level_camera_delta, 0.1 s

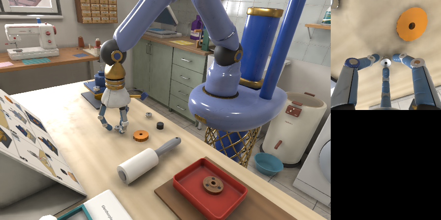R -141 392 581, 0 100 0, -36 0 -93, 36, tips 0 -26 146, 22 13 146, -23 13 147. Base. Camera 410, 3 48 88, 100 -6 0

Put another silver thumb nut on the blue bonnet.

R500500500500500500494t500505500i496498500m505497500 B500500500
